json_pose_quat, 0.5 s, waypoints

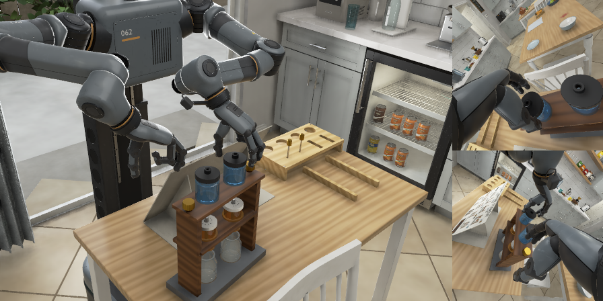R 533 -248 391, 0 0 -100, 27 96 0, 75, tips 17 1 124, 28 92 125, 6 92 125, -13 40 67. L 566 -34 355, 0 0 -100, -89 -45 0, 73, tips 17 -2 124, 28 -91 125, 6 -91 125, -13 -40 66. Base. Camera 1259 -703 937, -64 58 -51, 66 75 3
{"right": {"position": [0.533, -0.248, 0.391], "rotation": [0.000, 0.135, 0.991, 0.001], "gripper": 0.075, "thumb": [0.017, 0.001, 0.124], "index": [0.028, 0.092, 0.125], "middle": [0.006, 0.092, 0.125], "ring": [-0.013, 0.040, 0.067]}, "left": {"position": [0.566, -0.034, 0.355], "rotation": [0.001, 0.851, -0.526, 0.000], "gripper": 0.073, "thumb": [0.017, -0.002, 0.124], "index": [0.028, -0.091, 0.125], "middle": [0.006, -0.091, 0.125], "ring": [-0.013, -0.040, 0.066]}, "base": [0.000, 0.000, 0.000]}

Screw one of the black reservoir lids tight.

{"right": {"position": [0.533, -0.249, 0.390], "rotation": [0.001, 0.133, 0.991, 0.001], "index": [0.028, 0.092, 0.124], "ring": [-0.013, 0.041, 0.066]}, "left": {"position": [0.566, -0.035, 0.355], "rotation": [0.001, 0.850, -0.527, -0.001], "gripper": 0.056, "thumb": [0.017, -0.011, 0.124], "index": [0.027, -0.082, 0.125], "middle": [0.006, -0.082, 0.125]}}
